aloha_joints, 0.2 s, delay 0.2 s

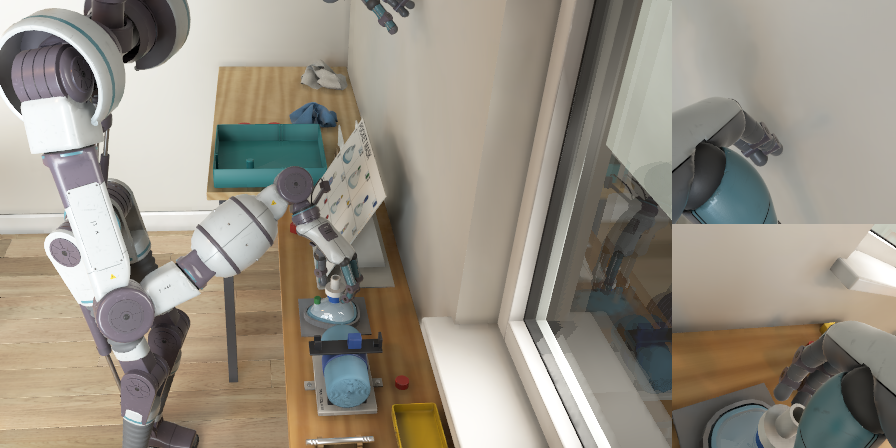R joints 23 17 -36 119 -15 -106 65, 556 -104 91, 3 -2 -100, 82 -57 3, 56, tips 21 19 153, 34 96 154, 9 96 155. L joints -25 147 53 129 -111 95 6, 624 168 637, 82 -6 -57, -11 -99 -4, 119, tips 21 13 152, 30 -130 154, 6 -130 154. Torso joints 560. Camera 773 -1442 1131, -14 83 -54, 98 19 4
[-0.435, 2.564, 0.918, 2.250, -1.945, 1.655, 0.100, 1.00, 0.021, 0.013, 0.152, 0.030, -0.130, 0.154, 0.006, -0.130, 0.154, 0.400, 0.303, -0.634, 2.075, -0.261, -1.853, 1.138, 0.47, 0.021, 0.019, 0.153, 0.034, 0.096, 0.154, 0.009, 0.096, 0.155, 0.560]

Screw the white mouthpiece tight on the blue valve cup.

[-0.435, 2.565, 0.919, 2.250, -1.944, 1.656, 0.100, 1.00, 0.021, 0.013, 0.152, 0.030, -0.130, 0.154, 0.006, -0.130, 0.154, 0.401, 0.480, -0.641, 2.140, 0.029, -1.568, 0.865, 0.47, 0.021, 0.020, 0.153, 0.034, 0.096, 0.154, 0.009, 0.096, 0.155, 0.560]
